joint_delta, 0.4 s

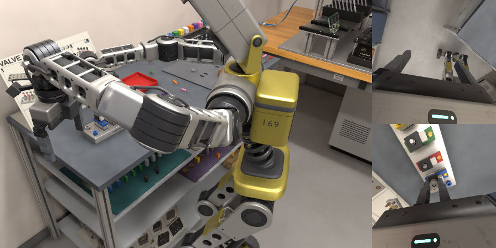R joints 89 2 -91 43 -90 89 167, 576 -36 94, 0 0 -100, -81 59 0, 21. L joints -14 124 28 95 124 -96 20, 384 383 317, 0 0 -100, 0 -100 0, 110. Torso joints 383. Base. Camera -65 878 805, 24 -77 -59, -95 -30 1

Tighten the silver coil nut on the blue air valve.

R501500500504499498507515
